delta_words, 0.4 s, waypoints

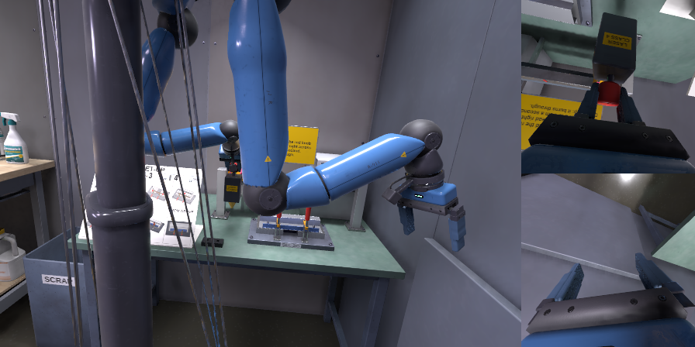R 398 248 539, 35 94 4, -45 14 88, 94. L -87 249 1051, 3 71 70, -100 0 4, 34. Base. Camera 528, 2 25 97, 100 -8 0

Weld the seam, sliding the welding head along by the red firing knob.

R right 0 L right 130 down 6 near 6 close 10 B500500500
